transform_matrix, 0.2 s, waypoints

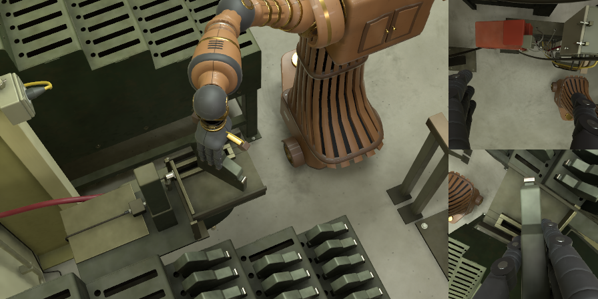R 418 -669 1318, -1 1 -100, 59 -81 -1, 21, tips 0 -7 153, 23 33 158, 0 32 158, -23 32 158. L 360 686 1293, 17 0 -98, 0 -100 0, 126, tips 0 76 145, 23 -74 147, 0 -74 147, -23 -74 147. Camera 1061 -843 2698, -41 12 -90, 38 92 -5
right matrix: 0.808 0.589 -0.008 0.418 0.589 -0.808 0.008 -0.669 -0.001 -0.011 -1.000 1.318; gripper: 0.021; thumb: 0.000 -0.007 0.153; index: 0.023 0.033 0.158; middle: 0.000 0.032 0.158; ring: -0.023 0.032 0.158
left matrix: 0.985 0.000 0.175 0.360 0.000 -1.000 0.003 0.686 0.175 -0.003 -0.985 1.293; gripper: 0.126; thumb: 0.000 0.076 0.145; index: 0.023 -0.074 0.147; middle: 0.000 -0.074 0.147; ring: -0.023 -0.074 0.147

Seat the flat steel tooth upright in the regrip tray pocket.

right matrix: 0.970 0.242 0.005 0.409 0.242 -0.970 -0.002 -0.668 0.004 0.003 -1.000 1.328; gripper: 0.006; thumb: 0.000 0.058 0.106; index: 0.023 -0.024 0.140; middle: 0.000 -0.025 0.141; ring: -0.023 -0.025 0.141
left matrix: 0.985 0.000 0.173 0.359 -0.001 -1.000 0.002 0.687 0.173 -0.002 -0.985 1.292
